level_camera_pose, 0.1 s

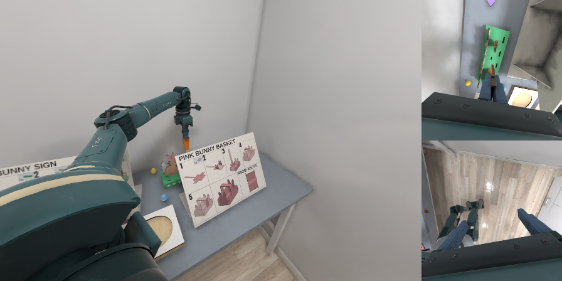R 458 173 -167, 0 100 0, 75 0 -66, 110. L -127 338 629, 0 100 0, 47 0 -88, 6. Base. Head 41 30. Camera 591, 0 50 87, 100 0 0
R615543208500600500575500434110 L468584407500600500547500412006 B500500500 E500500

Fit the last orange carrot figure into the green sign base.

R614543208 L468597407500600500547500411000 E499500
